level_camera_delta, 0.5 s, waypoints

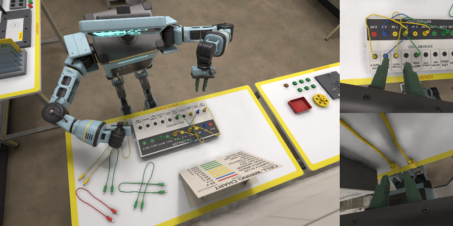R -213 1012 445, -3 71 71, -100 0 -3, 26. L 215 774 556, 3 90 -43, -100 0 -7, 28. Base. Camera 1056, 6 88 46, 100 -7 0

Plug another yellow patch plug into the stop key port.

R500527518500500499500 B500500500
